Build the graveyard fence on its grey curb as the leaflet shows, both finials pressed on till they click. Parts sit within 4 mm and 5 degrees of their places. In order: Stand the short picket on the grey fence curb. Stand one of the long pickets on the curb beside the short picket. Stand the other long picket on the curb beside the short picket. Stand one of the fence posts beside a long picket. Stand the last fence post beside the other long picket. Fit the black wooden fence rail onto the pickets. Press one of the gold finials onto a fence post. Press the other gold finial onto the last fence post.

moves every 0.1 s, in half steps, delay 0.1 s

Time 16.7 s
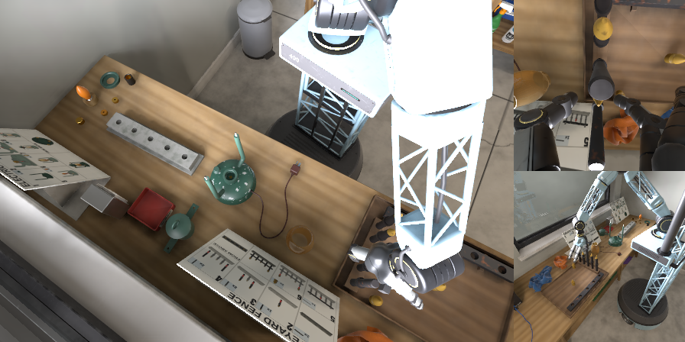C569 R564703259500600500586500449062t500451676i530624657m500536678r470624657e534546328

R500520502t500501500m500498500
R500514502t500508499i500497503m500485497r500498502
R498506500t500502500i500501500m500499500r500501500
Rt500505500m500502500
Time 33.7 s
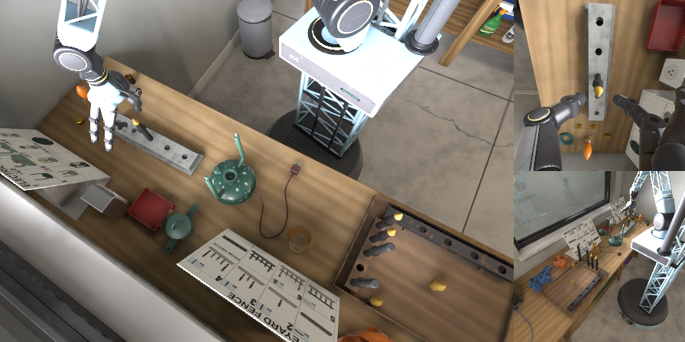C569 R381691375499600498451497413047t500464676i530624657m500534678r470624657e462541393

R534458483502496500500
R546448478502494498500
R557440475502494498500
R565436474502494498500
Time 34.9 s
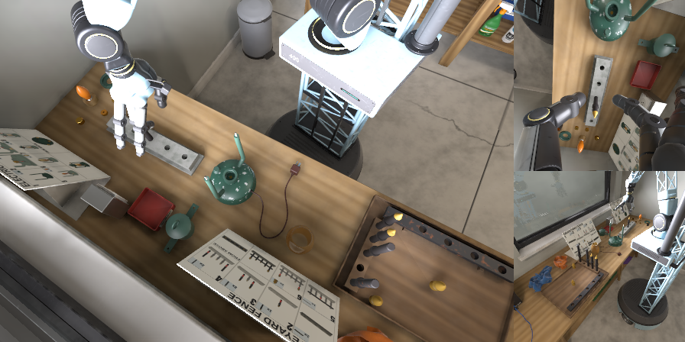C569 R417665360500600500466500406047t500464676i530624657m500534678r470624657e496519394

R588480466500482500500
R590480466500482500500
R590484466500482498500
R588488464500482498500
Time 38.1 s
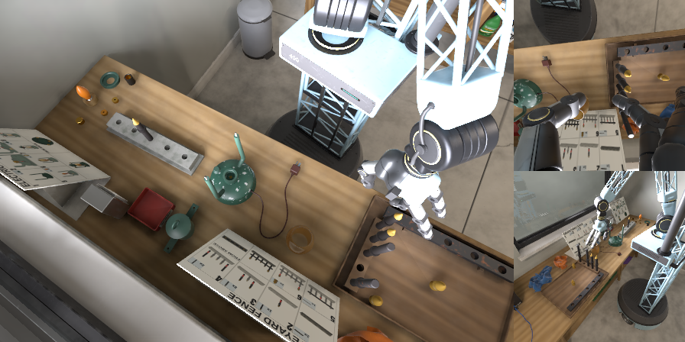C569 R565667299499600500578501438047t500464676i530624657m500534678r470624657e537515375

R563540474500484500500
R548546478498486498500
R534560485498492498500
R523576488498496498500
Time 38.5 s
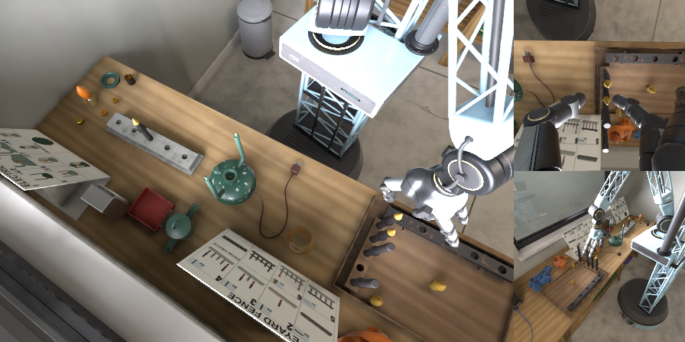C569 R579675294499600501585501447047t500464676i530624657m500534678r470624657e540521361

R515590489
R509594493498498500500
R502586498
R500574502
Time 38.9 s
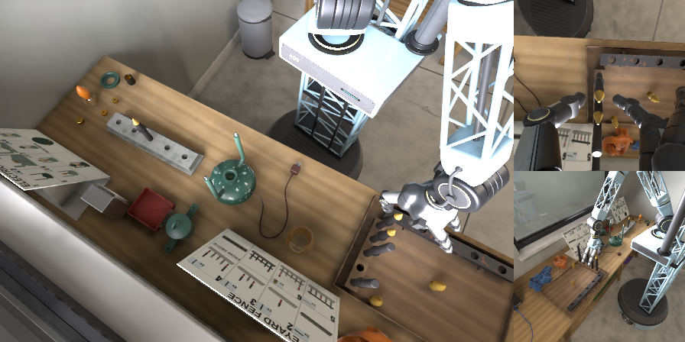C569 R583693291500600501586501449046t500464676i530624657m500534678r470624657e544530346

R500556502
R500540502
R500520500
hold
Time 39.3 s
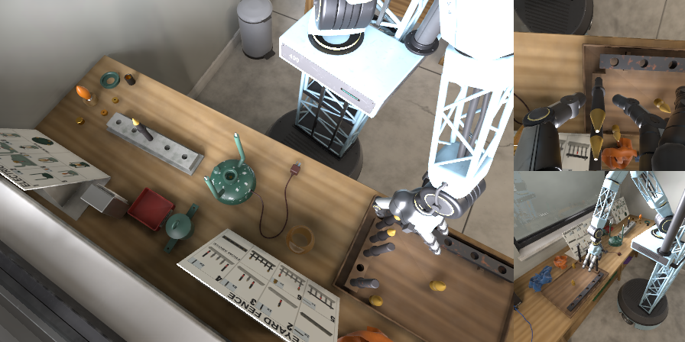C569 R583706291500600500586500449046t500464676i530624657m500534678r470624657e548536338

R500500500
hold
Rt500501500m500498500
R498500500t500504500m500495500
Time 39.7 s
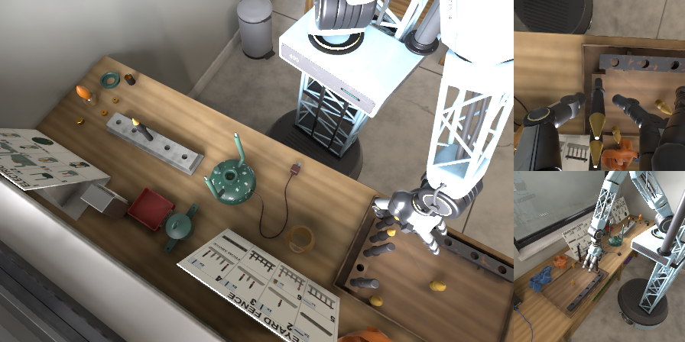C569 R583707292500600500586500449046t500464676i530624657m500534678r470624657e549537337

R498500498m500495500
R498500498t500504500m500495500
Rt500504500m500495500
Rt500504500m500495500
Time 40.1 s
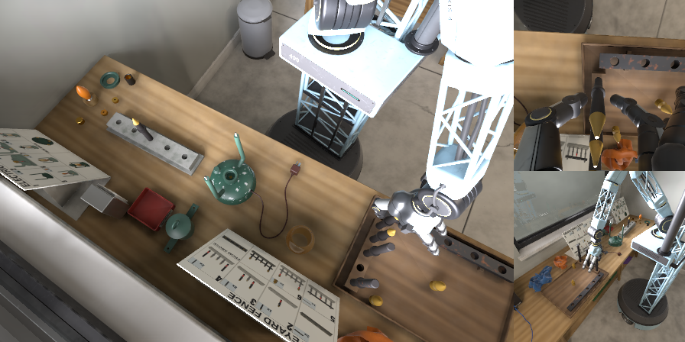C569 R583707291500600500586500449038t500467676i530624657m500529678r470624657e549537337

Rt500504500m500495500
Rt500504500m500495500
Rt500504500m500495500
Rt500504500m500495500
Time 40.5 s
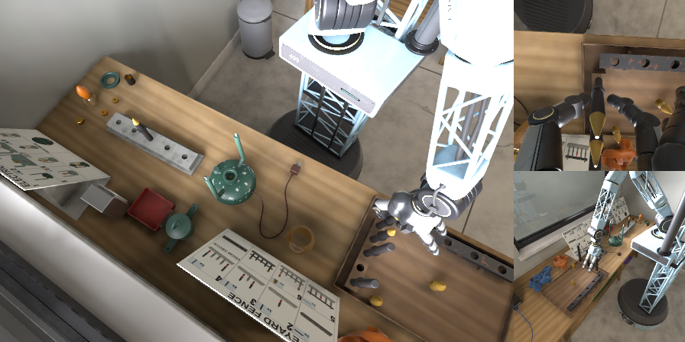C569 R583707291500600500586500449028t500472675i530624657m500523678r470624657e549537337

Rt500504500m500495500
Rt500504500m500495500
Rt500504500m500495500
Rt500502499m500495498
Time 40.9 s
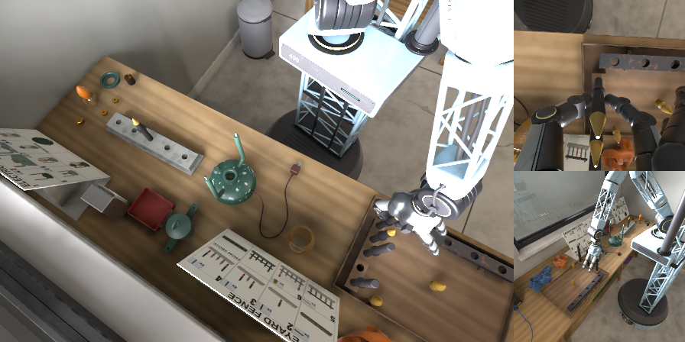C569 R583707291500600500586500449019t500476676i530624657m500518679r470624657e549537337

Rt500509497i500496504m500484493r500495504
Rt500516494i500493506m500475488r500493506
Rt500518493i500493506m500473487r500492506
Rt500519493i500492506m500473487r500492506
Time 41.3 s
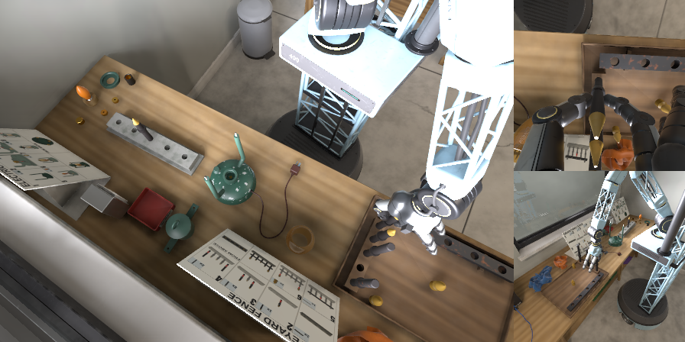C569 R583707291500600500586500449015t500477675i530620661m500516678r470620661e549537337

Ri500492506r500492506
Rt500518493i500492506m500472487r500492505
Ri500492505r500492505
Ri500492505r500492505
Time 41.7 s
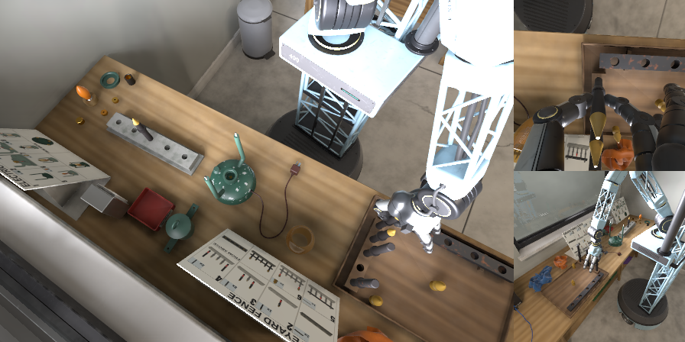C569 R583707291500600500586500449015t500478675i530611667m500516678r470610668e549537337

R500496500i500492505r500492505
R500490500i500492505r500492505
R500482500i500492504r500491504
R500472502
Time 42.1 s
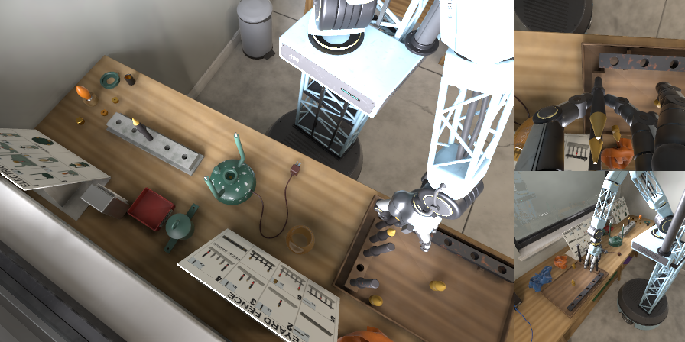C569 R583706291500600500586500449015t500478675i530602673m500516678r470601674e548537337

R500454502
R498436500i500496501r500498501
R494418501
R490410503502504500500
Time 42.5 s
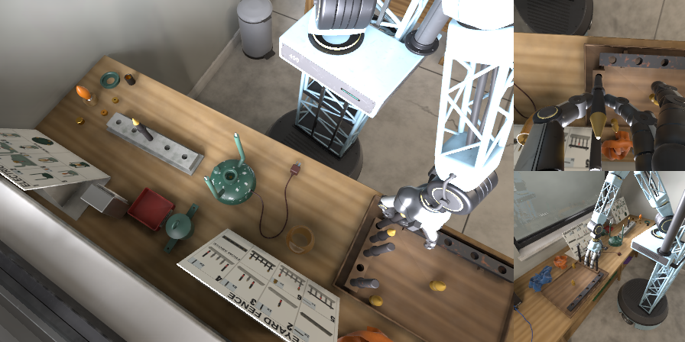C569 R583695291500600499586500449015t500478675i530595676m500516678r470595676e546531344

R475408510502506500500
R458410516502508500500
R443414525500510498500
R435420528500510498500
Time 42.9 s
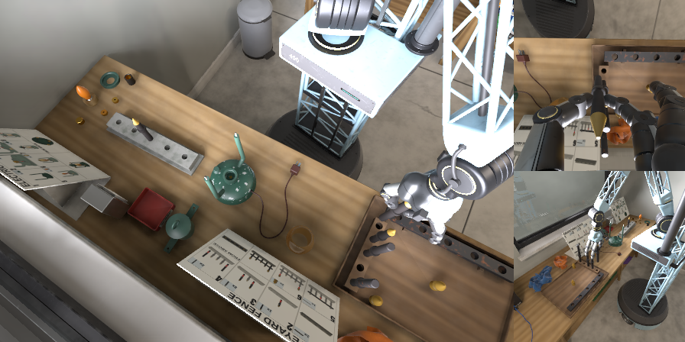C569 R577676294500600500584500445015t500478675i530594676m500516678r470594676e540522359

R431430526502512500500
R430440524504516500500
R428450521502518500500
R424452521502520500500
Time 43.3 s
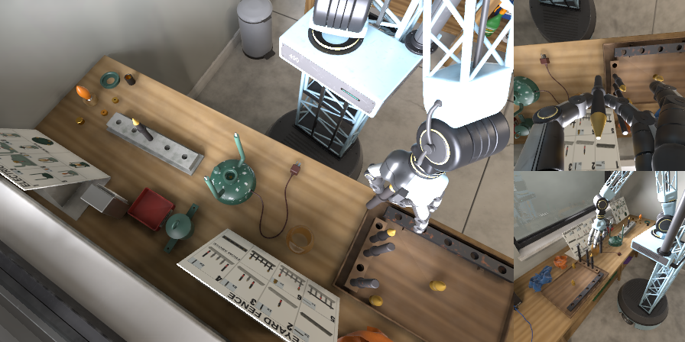C569 R563662299500600500578499437015t500478675i530594676m500516678r470594676e537514378

R419454525502522502500
R415458526502524502500
R411464528502524500500
R407466527500522500500
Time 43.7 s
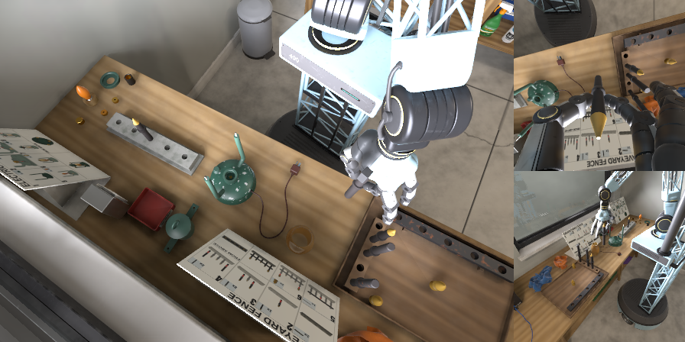C569 R546653305500600500567500426015t500478675i530594676m500516678r470594676e538510392

R407470527500522502500
R407470527502522502500
R405474529502522500500
R401476529502524500500
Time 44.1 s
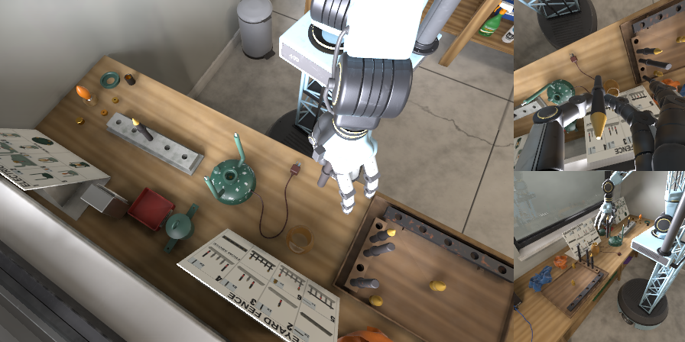C569 R526646311500600500554500416015t500478675i530594676m500516678r470594676e539508402

R403480531502524502500
R407482531502522502500
R409484528500522502500
R409486526500524502500
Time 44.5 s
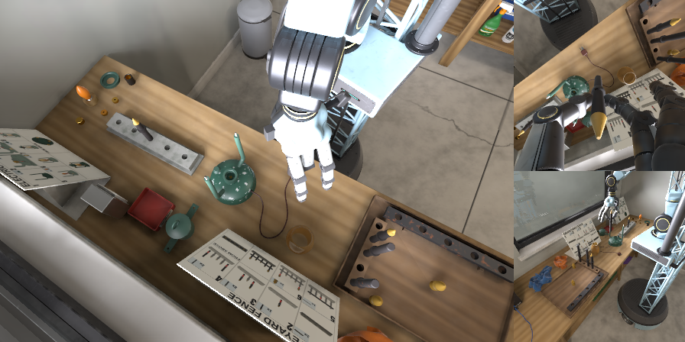C569 R506642317501600500539500408015t500478675i530594676m500516678r470594676e539507407

R409486526502526502500
R409486526502526502500
R409486526502526500500
R409488528500524500500
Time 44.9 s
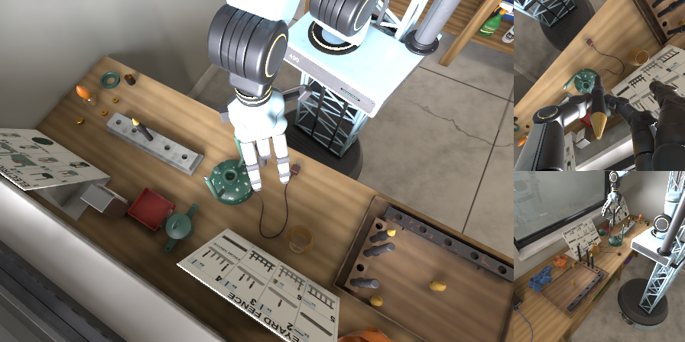C569 R487639323500600500522500402015t500478675i530594676m500516678r470594676e537507407

R409492528500524502500
R407494527500526502500
R407496529502526502500
R405500531502524502500
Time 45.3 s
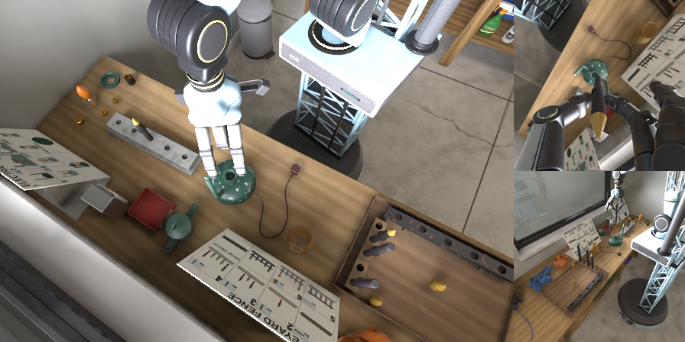C569 R468638329501600500503500400015t500478675i530594676m500516678r470594676e532508405

R408500536500522502500
R412502540500518500500
R414504544500516500500
R414506544500516502500
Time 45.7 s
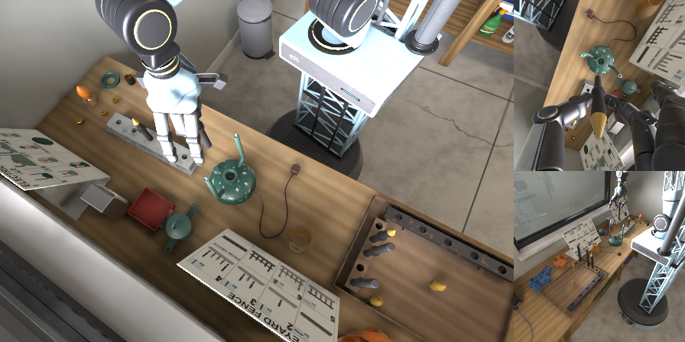C569 R449638337501600500488500401015t500478675i530594676m500516678r470594676e525509402

R413506546500516502500
R415506546502514502500
R413508546502514502500
R413510548500514502500
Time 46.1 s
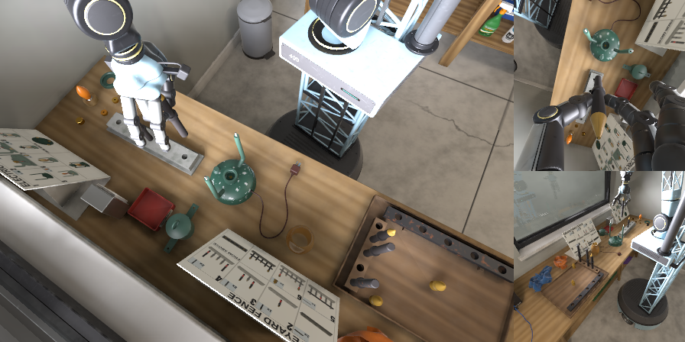C569 R431639347501600500478501403015t500478675i530594676m500516678r470594676e517511400

R413512548500514502500
R413514548500514502500
R413514546500516500500
R413514546500516500500
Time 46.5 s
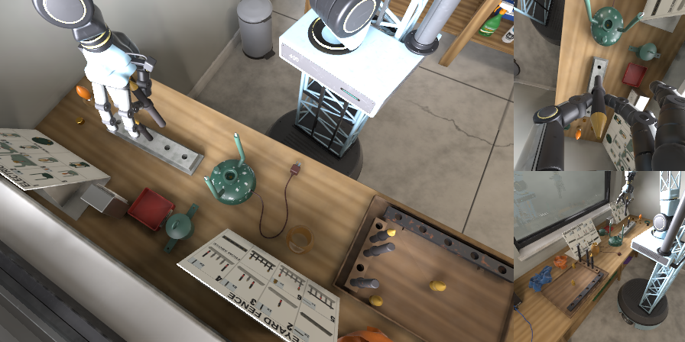C569 R413642357501600500467500405015t500478675i530594676m500516678r470594676e506514398

R413514546502514502500
R414516544502514502500
R412518544500512502500
R407520546500508502500
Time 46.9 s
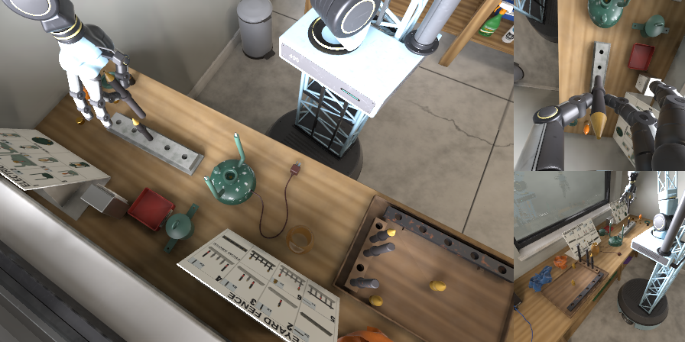C569 R395645367501600501457501410015t500478675i530594676m500516678r470594676e493520396

R407528548500506502500
R411536546500506502500
R422544543500506502500
R432548536500504502500
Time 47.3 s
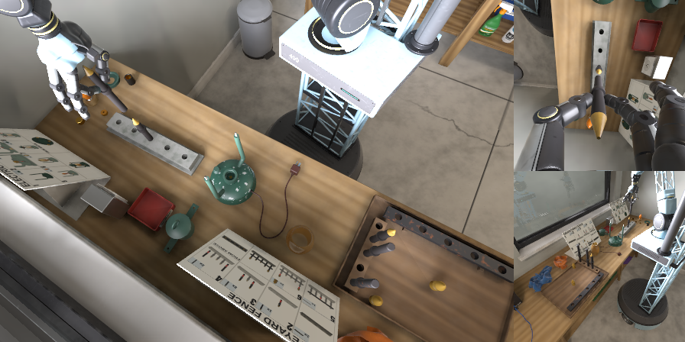C569 R376652377501600500453501412015t500478675i530594676m500516678r470594676e478528396

R449556529500504502500
R462566521
R470582515498502504500
R475594510496500504500
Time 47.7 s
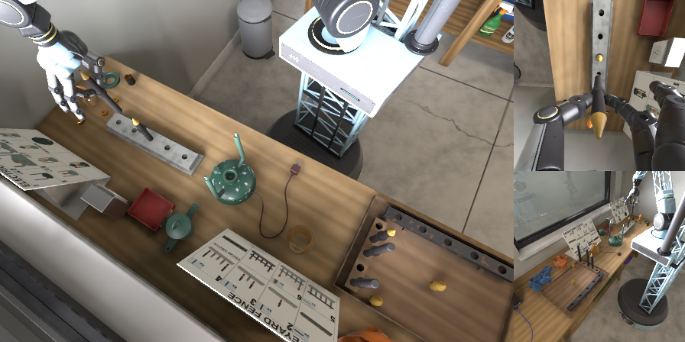C569 R366664383501600500451500413015t500478675i530594676m500516678r470594676e466536397

R481602508
R489602505498500504500
R498592502498500504500
R502576500e473532491
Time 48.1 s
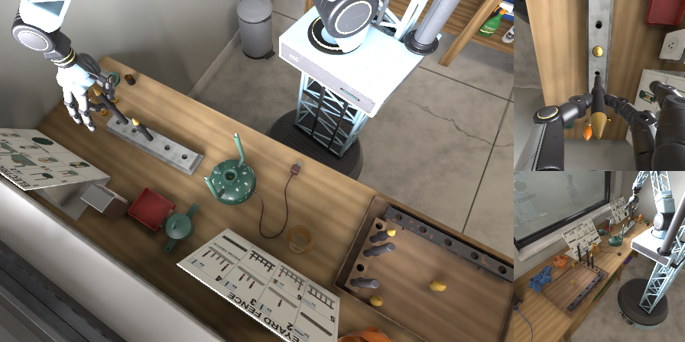C569 R362685384499600498451498413014t500478675i530594676m500516678r470594676e456546397

R504558502
R502542500
R502522500
hold
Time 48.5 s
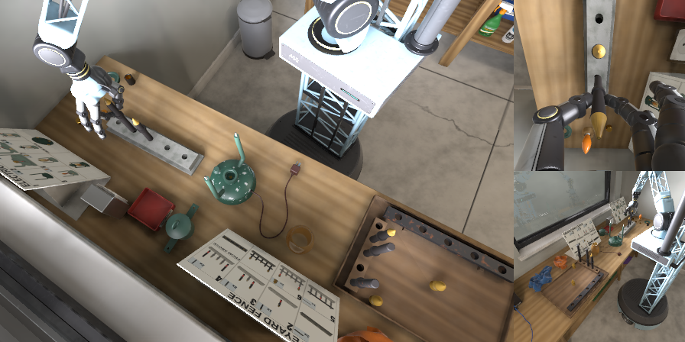C569 R363697385499600498451497413014t500478675i530594676m500516678r470594676e451552396

R502500500
hold
hold
R500500502502500498500
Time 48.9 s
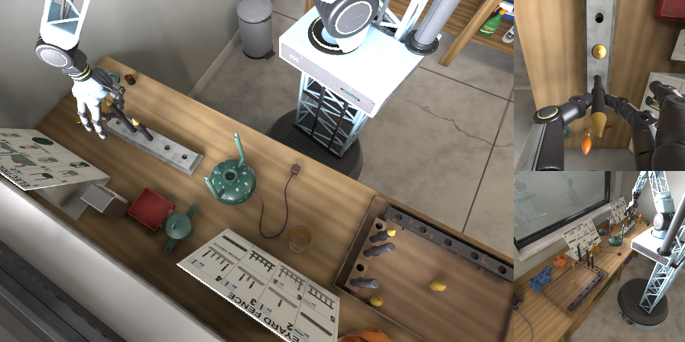C569 R363697385499600498451497413014t500478675i530594676m500516678r470594676e451552396

hold
hold
R500502500
R500504500
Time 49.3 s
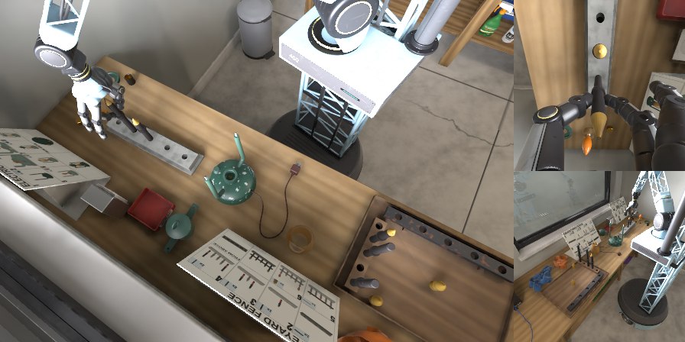C569 R363697385499600498451498413014t500478675i530594676m500516678r470594676e450552395

hold
R500504500
R500504500
R500504500
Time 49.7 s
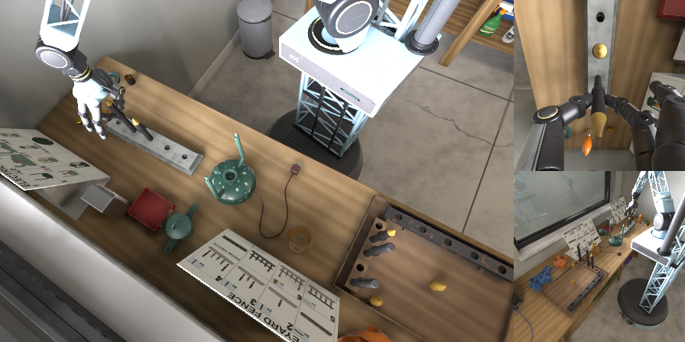C569 R363698385499600498451498413014t500478675i530594676m500516678r470594676e450553395

R500504500
R500504500m500473488
R500504500
R500504500
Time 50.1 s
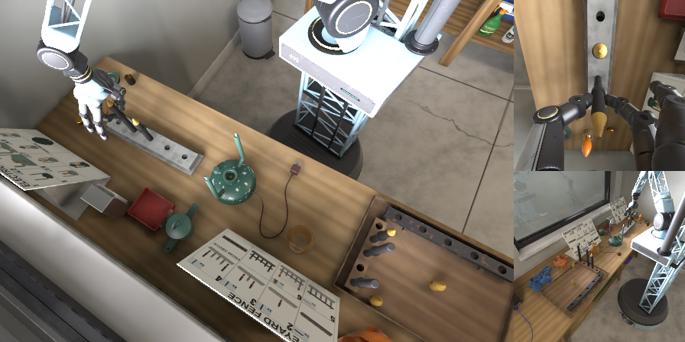C569 R362699385499600498451498413015t500478675i530594676m500516678r470594676e449554395

R500504500
R500506500
R500506500
R500508500
